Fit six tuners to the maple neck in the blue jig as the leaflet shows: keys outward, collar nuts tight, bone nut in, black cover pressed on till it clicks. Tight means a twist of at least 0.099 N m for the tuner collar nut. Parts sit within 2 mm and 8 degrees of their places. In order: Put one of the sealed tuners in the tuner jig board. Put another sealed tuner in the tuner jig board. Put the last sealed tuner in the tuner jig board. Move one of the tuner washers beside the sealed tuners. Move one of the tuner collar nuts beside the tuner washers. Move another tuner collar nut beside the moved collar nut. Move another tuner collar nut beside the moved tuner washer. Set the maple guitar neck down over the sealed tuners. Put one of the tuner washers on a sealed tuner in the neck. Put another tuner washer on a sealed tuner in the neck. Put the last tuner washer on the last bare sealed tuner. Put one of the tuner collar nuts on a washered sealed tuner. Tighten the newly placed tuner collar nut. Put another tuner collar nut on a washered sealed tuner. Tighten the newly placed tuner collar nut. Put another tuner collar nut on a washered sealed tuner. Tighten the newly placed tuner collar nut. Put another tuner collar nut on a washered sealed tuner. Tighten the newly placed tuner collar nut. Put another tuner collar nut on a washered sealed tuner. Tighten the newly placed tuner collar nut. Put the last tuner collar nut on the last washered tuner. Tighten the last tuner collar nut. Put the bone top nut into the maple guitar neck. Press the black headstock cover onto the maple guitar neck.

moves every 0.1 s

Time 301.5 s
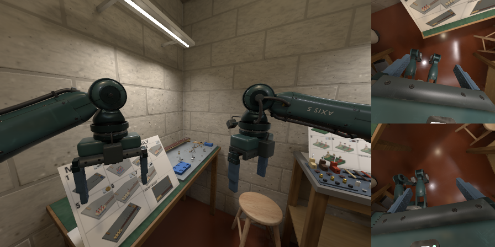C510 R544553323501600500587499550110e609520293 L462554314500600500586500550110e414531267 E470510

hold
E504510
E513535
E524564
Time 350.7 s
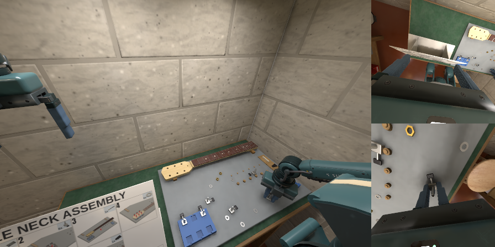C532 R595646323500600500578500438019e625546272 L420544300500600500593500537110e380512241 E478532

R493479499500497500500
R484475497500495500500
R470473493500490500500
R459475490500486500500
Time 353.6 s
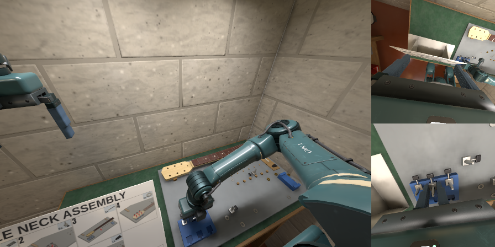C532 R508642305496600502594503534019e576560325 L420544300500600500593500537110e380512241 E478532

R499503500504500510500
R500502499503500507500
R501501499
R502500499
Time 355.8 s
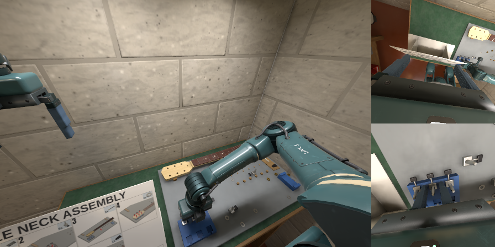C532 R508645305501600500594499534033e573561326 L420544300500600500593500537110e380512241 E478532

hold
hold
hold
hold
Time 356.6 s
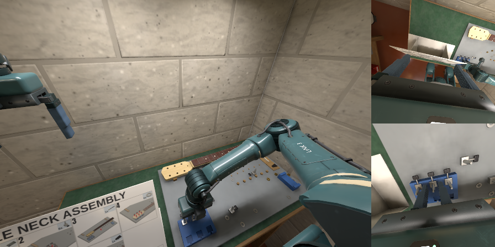C532 R508639305500600500594500534026e575558326 L420544300500600500593500537110e380512241 E478532

R512471502500512500500
R522481504499523500500
R534488507499536500500
R543492508499545500500
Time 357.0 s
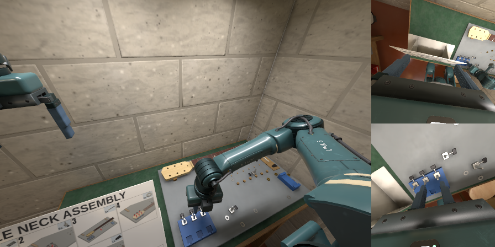C532 R516630306499600500600501504034e587554321 L420544300500600500593500537110e380512241 E478532

R549497508500550499500
R549502509500551499500
R546506509499548500500
R542510508499543500500
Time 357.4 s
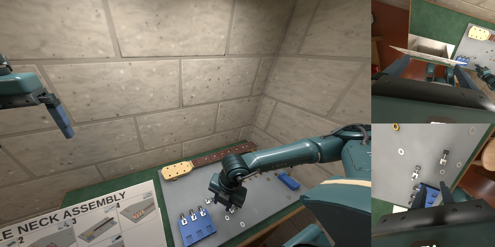C532 R537630310500600500578500437034e608552305 L420544300500600500593500537110e380512241 E478532

R533513506500534500500
R523516504500524500500
R512515503500513500500
R505511501500505500500
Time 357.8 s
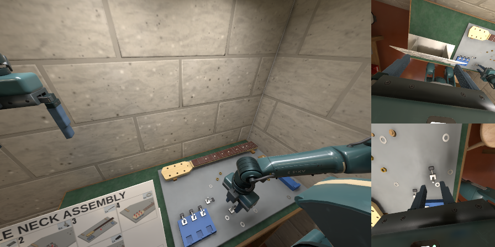C532 R548636312500600500549500413034e615551296 L420544300500600500593500537110e380512241 E478532

R501506500
hold
hold
hold
R500504500500500500493
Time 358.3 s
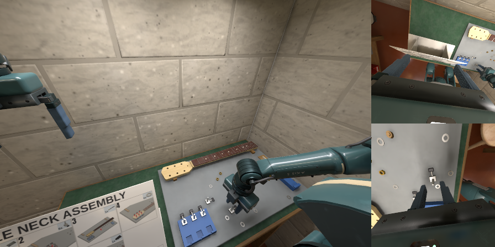C532 R548637312500600500548500412034e614551296 L420544300500600500593500537110e380512241 E478532

R501508501
R502513501e496501505
R502515502
R502516502
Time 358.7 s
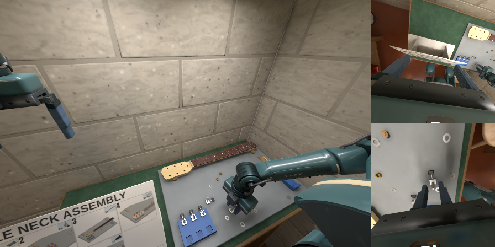C532 R549642312500600500548500412027e613552298 L421544300500600500593500537110e380512241 E478532

R501516500
R500512500
R500508500
R500504500
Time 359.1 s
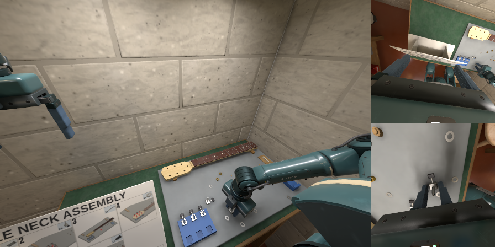C532 R549648312500600500548500412027e612554300 L420545300500600500593500537110e380512241 E478532

hold
hold
R500500500500501500482
hold
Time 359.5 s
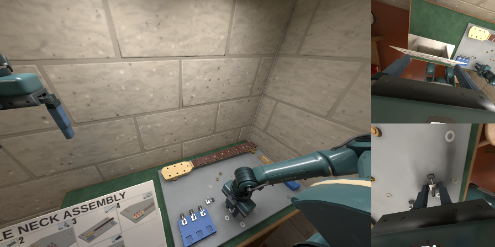C532 R549648312500600500548500412022e612554300 L420545300500600500593500537110e380512241 E478532

hold
hold
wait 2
R500495500
R499488499
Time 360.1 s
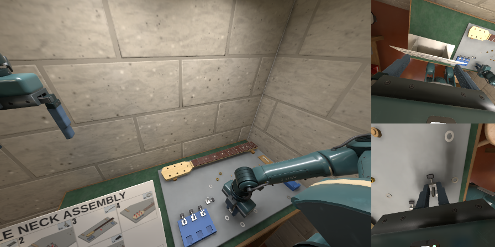C532 R549647312500600500547500412019e612554299 L420545300500600500593500537110e380512241 E478532

R495479498500505500500
R490474495499511499500
R481473490499521499500
R472476485499530500500
